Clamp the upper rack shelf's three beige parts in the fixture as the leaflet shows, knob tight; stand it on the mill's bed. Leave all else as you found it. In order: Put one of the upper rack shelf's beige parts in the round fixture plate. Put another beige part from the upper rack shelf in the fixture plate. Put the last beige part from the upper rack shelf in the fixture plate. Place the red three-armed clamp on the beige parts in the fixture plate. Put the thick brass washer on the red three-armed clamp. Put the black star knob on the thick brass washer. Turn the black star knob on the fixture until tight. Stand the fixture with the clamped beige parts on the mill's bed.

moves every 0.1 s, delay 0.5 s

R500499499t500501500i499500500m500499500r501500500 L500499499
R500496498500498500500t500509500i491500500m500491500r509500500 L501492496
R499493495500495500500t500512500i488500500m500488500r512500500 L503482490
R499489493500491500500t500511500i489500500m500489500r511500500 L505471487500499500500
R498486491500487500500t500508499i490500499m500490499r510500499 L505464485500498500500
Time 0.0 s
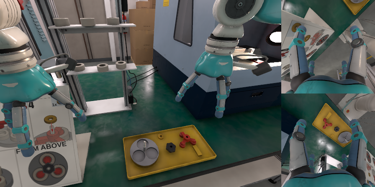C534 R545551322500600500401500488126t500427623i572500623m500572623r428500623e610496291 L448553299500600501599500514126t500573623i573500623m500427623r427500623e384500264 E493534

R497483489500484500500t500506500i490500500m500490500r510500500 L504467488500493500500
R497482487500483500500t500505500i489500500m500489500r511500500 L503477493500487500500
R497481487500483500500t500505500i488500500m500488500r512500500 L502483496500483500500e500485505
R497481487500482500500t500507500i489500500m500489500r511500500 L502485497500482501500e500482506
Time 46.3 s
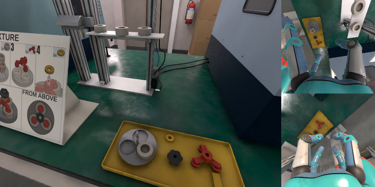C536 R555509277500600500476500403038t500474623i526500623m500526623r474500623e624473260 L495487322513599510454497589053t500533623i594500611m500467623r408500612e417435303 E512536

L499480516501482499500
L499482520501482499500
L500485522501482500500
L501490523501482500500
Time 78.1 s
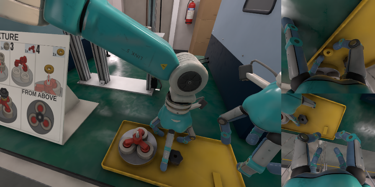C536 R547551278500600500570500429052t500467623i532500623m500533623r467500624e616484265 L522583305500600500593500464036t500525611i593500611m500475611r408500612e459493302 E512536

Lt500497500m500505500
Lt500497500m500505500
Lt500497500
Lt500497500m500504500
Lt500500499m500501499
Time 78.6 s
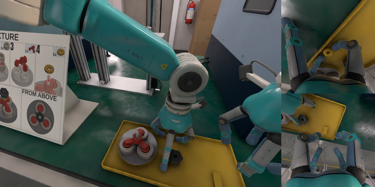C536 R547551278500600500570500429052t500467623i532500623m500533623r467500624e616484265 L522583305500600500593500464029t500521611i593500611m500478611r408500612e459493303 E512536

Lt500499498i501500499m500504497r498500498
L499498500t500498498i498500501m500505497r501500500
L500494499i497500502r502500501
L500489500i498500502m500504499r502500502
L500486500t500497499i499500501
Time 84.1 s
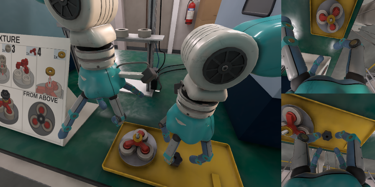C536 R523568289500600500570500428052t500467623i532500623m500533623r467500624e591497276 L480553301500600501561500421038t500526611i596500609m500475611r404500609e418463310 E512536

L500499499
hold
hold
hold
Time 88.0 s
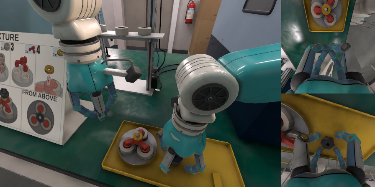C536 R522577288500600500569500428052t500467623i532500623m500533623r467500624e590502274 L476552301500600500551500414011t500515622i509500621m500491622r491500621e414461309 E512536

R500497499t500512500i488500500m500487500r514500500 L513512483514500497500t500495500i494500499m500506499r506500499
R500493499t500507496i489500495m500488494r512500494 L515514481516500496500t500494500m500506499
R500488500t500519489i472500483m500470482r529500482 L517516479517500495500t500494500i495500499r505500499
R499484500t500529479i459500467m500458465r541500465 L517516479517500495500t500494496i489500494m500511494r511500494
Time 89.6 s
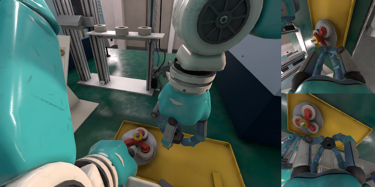C536 R516556290500600500582500443030t500479622i523500623m500523623r479500623e587490279 L492569284516574566556548432000t500505623i505500624m500495624r495500624e453494304 E512536

R494500502 L500500499502500500500e510498494
R498499500 L500499500501500500500e506498497
Le503499498
Ri458501465m501458465r539501468
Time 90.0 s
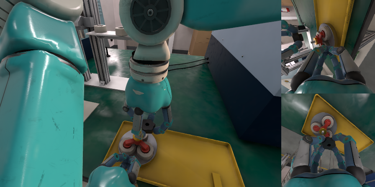C536 R501556296500600499591500458030t500479622i523500623m500523623r479500623e569489282 L494572281521555581559559444000t500505623i505500624m500495624r495500624e468501295 E512536

L500498499
hold
Rt500528482i458501467m501458466r539501469 Le494505501
Ri458501467m501458466r539501469 Le486510504
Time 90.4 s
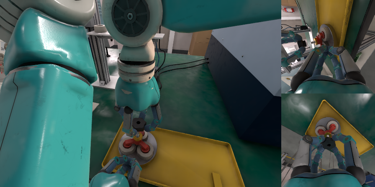C536 R498556297500600500592500460030t500479622i523500623m500523623r479500623e567489282 L494572281521553582559560446000t500505623i505500624m500495624r495500624e471500293 E512536

Ri458501466m501458465r539501469 Le483513504
Ri458501466m501458465r539501469
Ri458501466m502458465r539501469
Ri458501466m502458465r539501469
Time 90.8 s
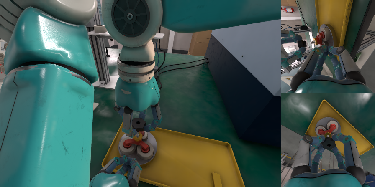C536 R498556297500600500592500460030t500479622i523500623m500523623r479500623e568489282 L494572281521553582559560446000t500505623i505500624m500495624r495500624e471500293 E512536

Ri458501466m502458465r539501469
Ri458501466m502458465r539501469
Ri458501466m502458465r539502469
R499500500500498500500i458501466m502458465r539502469 L501499503
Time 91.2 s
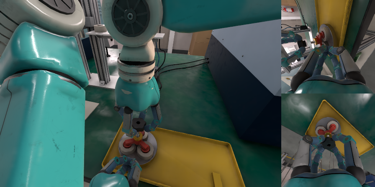C536 R498556297500600500592500460030t500479622i523500623m500523623r479500623e568489282 L494572281521553582559560446000t500505623i505500624m500495624r495500624e466504294 E512536

R499503500500495499500i458502466m502458465r539502469 L502501507
R499504500500495499500i458502466m502458465r539502469 L502502509e504492501
R499503500500496499500i458502466m502458465r539502469 L502501509e507490500
R499503500i458502466m502458465r539502469 L502502507e507492500
R499504500i458502466m502458465r539502469 L501503504e507496498
R500504499i458502466m502458464r539502469 L500502502e507497497
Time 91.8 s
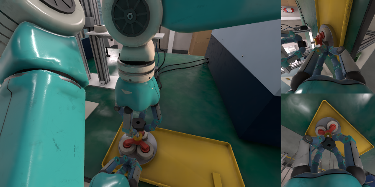C536 R498556297500600500592500461030t500479622i523500623m500523623r479500623e567489282 L494572281521553582559560446000t500505623i505500624m500495624r495500624e466503295 E512536

R500504499i458502466m502458464r539502469 L500502500e507498496
R500505499i458502466m502458465r539502470 L500503500e505500496
R500507499i458502466m502458465r539502470 L500503500
Ri458502466m502458466r539502470 L500502500
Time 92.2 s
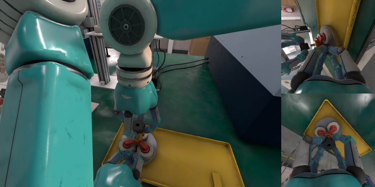C536 R498559297502600500594498466030t500479622i523500623m500523623r479500623e566490282 L495574285521553582559560446000t500505623i505500624m500495624r495500624e468500295 E512536

R501507498t500529481i459500468m500458468r540500468
Lr540500455
hold
hold
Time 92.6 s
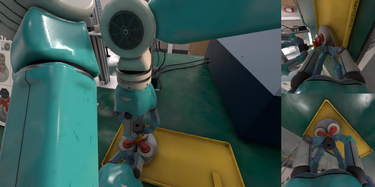C536 R498560298502600500594499466030t500479622i523500623m500523623r479500622e565491282 L495576286521553582559560446000t500505622i505500624m500495624r495500624e471499294 E512536

R501504499
R501500499
R501497498 L500501500
R501495497
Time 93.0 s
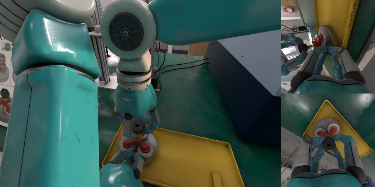C536 R498560298502600500594499467030t500479622i524500623m500523622r480500622e565491282 L495576286521552583559560447000t500505623i505500624m500495624r496500623e471499294 E512536

hold
R500496499
hold
hold
R499499500
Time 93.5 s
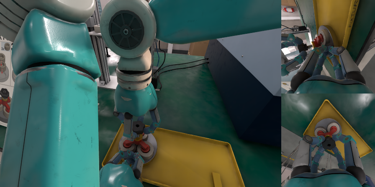C536 R498560297502600500594498466030t500479622i523500623m500523623r480500622e566491282 L495576286521553582559560446000t500505623i505500624m500495624r496500623e471499294 E512536

R499500499
R499501499
R500503499
R500504500
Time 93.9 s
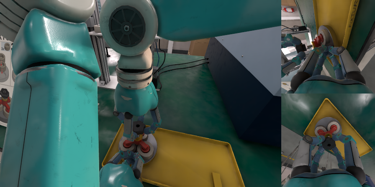C536 R498559297502600500594498466030t500479622i523500623m500523623r480500622e566491282 L495576286521553582559560446000t500505623i505500624m500495624r496500623e471499294 E512536

R500504500
R500504499
R500504499
hold
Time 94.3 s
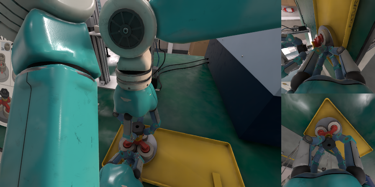C536 R498560297502600500594498466030t500479622i524500623m500523623r480500622e566491282 L495576286521553582559560446000t500505623i505500624m500495624r496500623e471499294 E512536

hold
hold
R500500499500505500500
R500502499500514500500
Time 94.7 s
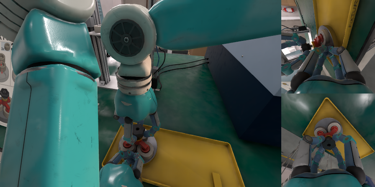C536 R498562297502600500594498466030t500479622i524500623m500523623r480500622e566492281 L495576286521553582559560446000t500505623i505500624m500495624r496500623e471499294 E512536

R500502500500530501500
R499502500500546501500
R499502500500553500500
R500502500500555500500
R500502500500555500500
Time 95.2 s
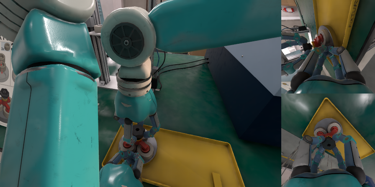C536 R498563297502600501592499461030t500479622i524500623m500523623r480500622e565493281 L495576286521553582559560446000t500505623i505500624m500495624r496500623e471499294 E512536

R500501500500555500500
R500501500500555500500
R500502500501555501500
R500501500501555500500
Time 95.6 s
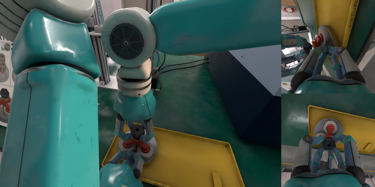C536 R498563297502600501557500417030t500479622i524500623m500523623r480500622e566496280 L495576286521553582559560446000t500505623i505500624m500495624r496500623e471499294 E512536

R500501500500555500500
R500501500501555500500
R501501500501555500500
R500501500501555500500
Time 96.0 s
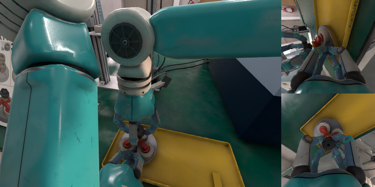C536 R498563298502600500468500405030t500479622i524500623m500523623r480500622e566502278 L495576286521553582559560446000t500505623i505500624m500495624r496500623e471499294 E512536

R500501500501555500500
R500501499501554500500
R500501499501554500500
R500501499501554500500
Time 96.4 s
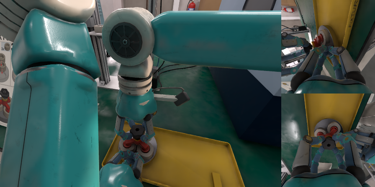C536 R498563298502600500414501449030t500479622i524500623m500523623r480500622e566507276 L495576286521553582559560446000t500505623i505500624m500495624r496500623e471499294 E512536

R500501499501555500500e495514490
R500501499501555500500
R500501499501555499500
R499501499500555499500
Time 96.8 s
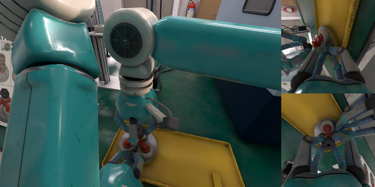C536 R499563297501600500407501537030t500479622i523500623m500523623r479500622e565515271 L495576286521553582559560446000t500505623i505500624m500495624r496500623e471499294 E512536

R499501499500555500500e494508492
R499501499501555500500e500501499
R499501499501555499500e500500500
R499501499500555499500e497503497
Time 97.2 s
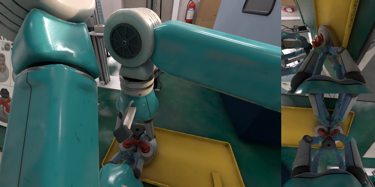C536 R499563297501600500463500593030t500479622i523500623m500523623r479500622e562522266 L495576286521553582559560446000t500505623i505500624m500495624r496500623e471499294 E512536

R499501499500555500500e497503497
R499501499500555500500
R499501499500551500500e491510489
R499501499500532500500
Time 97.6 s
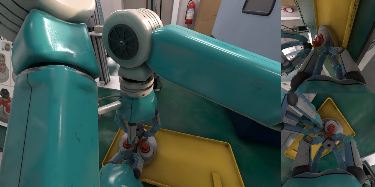C536 R499563297501600500543499590030t500479622i523500623m500523623r479500622e561524264 L495576286521552582559560446000t500505623i505500624m500495624r496500623e471499294 E512536

L500501500500500500500
hold
hold
Rt500516492i475500488m500475487r524500487
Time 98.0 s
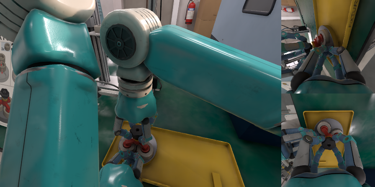C536 R498563297501600500592499539030t500479622i523500623m500523623r480500622e559525262 L495576286521553582559560446000t500505623i505500624m500495624r496500623e471499294 E512536

R500501499499498500500t500499500i499500500m500499500r501500500
R500501499499496500500t500498500i501500500m500501500r499500500
R500501499500492500500t500497500i502500500m500502500r498500500
R500501499500475500500t500497500i502500500m500502500r497500500
R500500500499457500500t500493501i505500500m500506500r491500500
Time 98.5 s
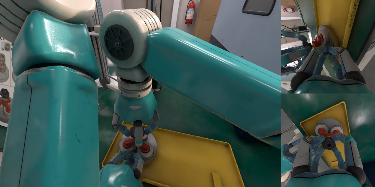C536 R498563297501600501599499513030t500479622i524500623m500523623r480500622e558527260 L495576286521552583559560447000t500505623i505500624m500495624r496500623e471499294 E512536

R500498501499449500500i506500499m500506499
R500498501500448500500t500495500i504500499
R500498500500448500500t500497500i502500500m500502500e509483515
R500497500499447500500
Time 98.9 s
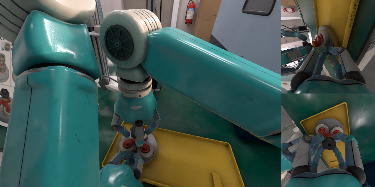C536 R498564296501600500598499519036t500477622i527500624m500526623r478500623e558527261 L495576286521552583559560447000t500505623i505500624m500495624r496500623e471499294 E512536

R501497501499447500500
R501498501499448500500m500499500
R500497500499448500500i499500500
R500497500499448500500
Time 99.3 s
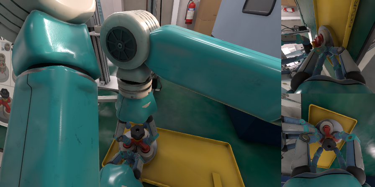C536 R498564297501600500562499579048t500470623i532500623m500532623r470500623e562521266 L495576286521552583559560447000t500505623i505500624m500495624r496500623e471499294 E512536

R500498501500447500500
R500498500500447500500
R500498500499448500500
R500498500499448500500
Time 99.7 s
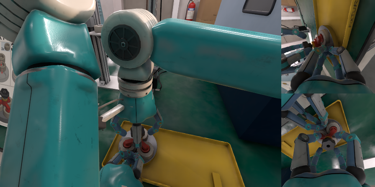C536 R498563297501600500477500597050t500469623i532500623m500532623r469500623e565512272 L495576286521552583559560447000t500505623i505500624m500495624r496500623e471499294 E512536

R500499500499448500500
R500499500499448500500
R500498500500448500500
R500498500500448500500
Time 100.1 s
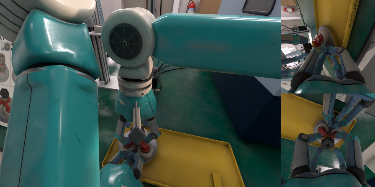C536 R498563297501600500420501560050t500469623i532500623m500532623r469500623e566508275 L495576286521552583559560447000t500505623i505500624m500495624r496500623e471499294 E512536

R500498499499448500500
R500499500499447500500
R501499500500447500500e499487505
R500498500500448500500
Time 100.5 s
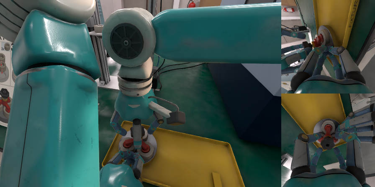C536 R498563297501600500401501485050t500469623i532500623m500532623r469500623e567502278 L495576286521552583559560447000t500505623i505500624m500495624r496500623e471499294 E512536

R500498500499448500500
R500499499499447500500
R500499499499447500500
R500498500500451500500
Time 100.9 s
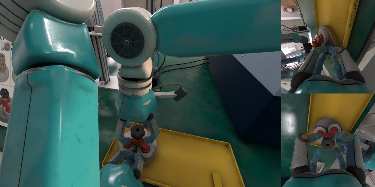C536 R498563297502600500441501419050t500469623i532500623m500532623r469500623e566498280 L495576286521552583559560447000t500505623i505500624m500495624r496500623e471499294 E512536

R500498500500470500500
R500498500500489500500
hold
hold
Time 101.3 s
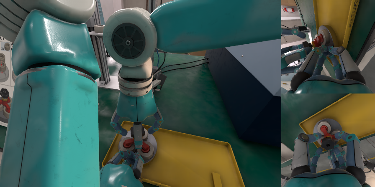C536 R498563297502600500527499404050t500469623i532500623m500532623r469500623e566492282 L495576286521552583559560447000t500505623i505500624m500495624r496500623e471499294 E512536

R500499500500498500500t500504500i495500500m500496500r504500500
R500499499500496500500t500511500i488500500m500488500r511500500
R500498499500499500500t500511500i488500500r511500500
R500498500500506500500t500512500i487500500m500488500r512500500
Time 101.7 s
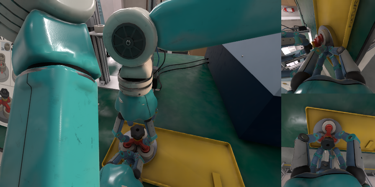C536 R498563297502600500560499420050t500469623i532500623m500532623r469500623e565491282 L495576286521552583559560447000t500505623i505500624m500495624r496500623e471499294 E512536

R500499500500525500500t500501500i497500499m500494500r503500500
R500499499500544500500t500513493i480500489m500481490r519500490
R500500499501552500500t500525484i465500475m500466476r534500477
R500499500501553500500t500533477i457500464m500458465r542500465e501506498
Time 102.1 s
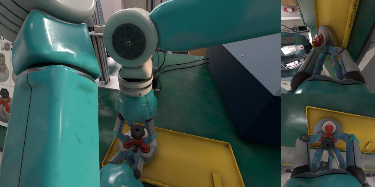C536 R498563297502600500563499422042t500473623i528500623m500528623r472500623e565491282 L495576286521552583559560447000t500505623i505500624m500495624r496500623e471499294 E512536

R500498500501553500500i458500466m500460467r541500467
R500498500500554500500t500531479i459500467m500460468
R500497500500554500500r540500468
R500497500501554500500
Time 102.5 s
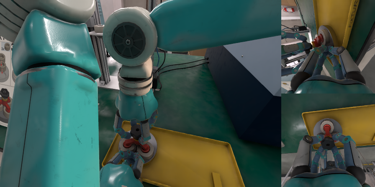C536 R498563297502600500532499405033t500476624i523500624m500523624r477500624e566493281 L495576286521552583559560447000t500505623i505500624m500495624r496500623e471499294 E512536

R500498500501553500500
R500498499501553500500
R500497499501554500500e500509496
R500497500500554500500
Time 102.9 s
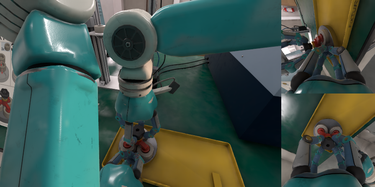C536 R498563297501600500444500417031t500478623i522500623m500522623r478500623e566498280 L495576286521552583559560447000t500505623i505500624m500495624r496500623e471499294 E512536

R499498500500553500500
R499497499501553500500
R499497499501553500500
R499497499501552500500
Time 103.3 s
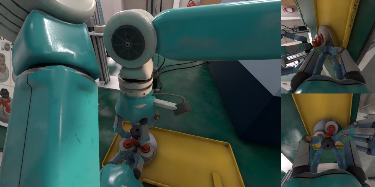C536 R498563297501600500404501473031t500478623i522500623m500522623r478500623e567502278 L495576286521552583559560447000t500505623i505500624m500495624r496500623e471499294 E512536

R500497499500553500500e497511494
R499497499500553500500
R499497499501553500500
R499497499501553500500
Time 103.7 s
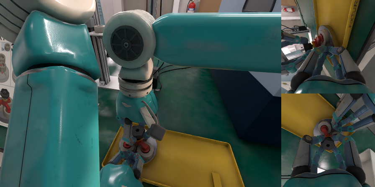C536 R498564297501600500414501551031t500478623i522500623m500522623r478500623e567507275 L495576286521552583559560447000t500505623i505500624m500495624r496500623e471499294 E512536

R499497499500554500500
R499497499500554500500
R499497499501553500500e492513490
R499497499501553499500
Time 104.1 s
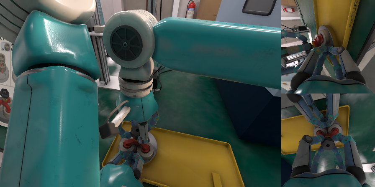C536 R498564297501600500486500599031t500478623i522500623m500522623r478500623e565514271 L495576286521552583559560447000t500505623i505500624m500495624r496500623e471499294 E512536

R499497499500553500500
R499497499500549500500
R499497499501531500500
hold
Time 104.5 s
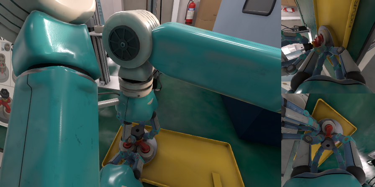C536 R498564297501600500554500584031t500478623i522500623m500522623r478500623e563520267 L495576286521552583559560447000t500505623i505500624m500495624r496500623e471499294 E512536

R499497499500501500500
hold
Rt500524486i466500478m500467478r533500478
R499497499500498500500t500509497i487500495m500487495r513500495
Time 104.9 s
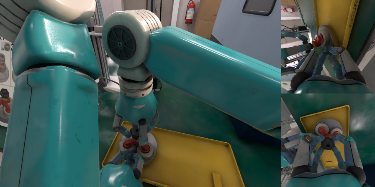C536 R499564297501600500598499521031t500478623i522500623m500522623r478500623e559526261 L495576286521552583559560447000t500505622i505500624m500495624r496500623e471499294 E512536

R499497499500497500500t500499500i501500500m500501500r499500500
R499497500500496500500t500498500i502500500m500502500r498500500
R499497500500492500500t500497500i502500500m500502500r497500500
R500498499500475500500t500496499i503500499m500502499r497500499e507492509
R500499499500457500500t500494500i507500500m500506499r494500500
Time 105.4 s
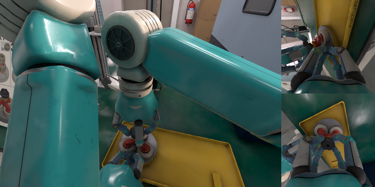C536 R499564297501600500599499512031t500478623i522500623m500522623r478500623e558527261 L495576286521552583559560447000t500505622i505500624m500495624r496500623e471499294 E512536

R500499500499449500500t500495500i506500500m500507499
R500499500499448499500m500505500
R501499500499448500500t500498500m500502500
R501498500499448500500
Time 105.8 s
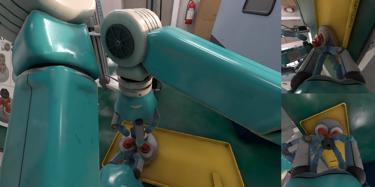C536 R498563297501600500598499519037t500475623i525500623m500526624r475500623e558526261 L495576286521552583559560447000t500505623i505500624m500495624r496500623e471499294 E512536

R500498500500447500500e507483513
R500499500500447500500
R500499500499448500500
R500498500499448500500
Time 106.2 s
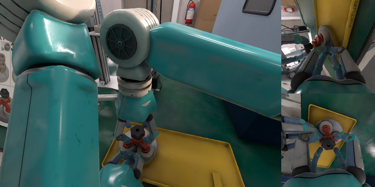C536 R498563297502600500562499578049t500469623i531500623m500532623r469500623e562520267 L495576286521552583559560447000t500505622i505500624m500495624r496500623e471499294 E512536

R500498500499447500500
R500498500499447500500
R500498500499448500500
R500499500499448500500
